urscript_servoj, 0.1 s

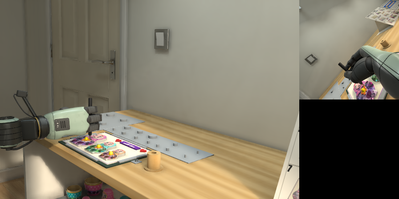R joints 82 -2 97 88 -59 -3, 382 -428 908, 97 22 -8, 23 -96 13, 5, tips 20 43 148, 27 68 149, 5 66 150, -17 64 145. Torso joints 593. Camera -414 -1090 1140, 86 48 -18, 49 -87 3
servoj([1.4359, -0.0346, 1.6951, 1.5285, -1.0248, -0.0567])
rq_move(243)
set_thumb([0.020, 0.043, 0.148])
set_index([0.027, 0.068, 0.149])
set_middle([0.005, 0.066, 0.150])
set_ring([-0.017, 0.064, 0.145])
set_torso([0.593])

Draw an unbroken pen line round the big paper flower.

servoj([1.4340, -0.0326, 1.6928, 1.5282, -1.0226, -0.0567])
rq_move(255)
set_thumb([0.021, 0.069, 0.138])
set_index([0.026, 0.051, 0.142])
set_middle([0.006, 0.057, 0.145])
set_ring([-0.017, 0.063, 0.145])
